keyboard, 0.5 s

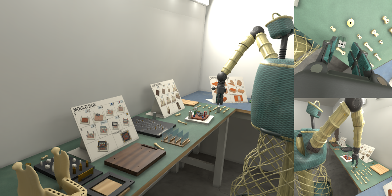R 679 526 2248, 0 100 0, 10 0 100, 44. Base. Camera 1487, 1 22 97, 100 -4 0

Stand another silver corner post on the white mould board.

> f18 s3 q1 x6
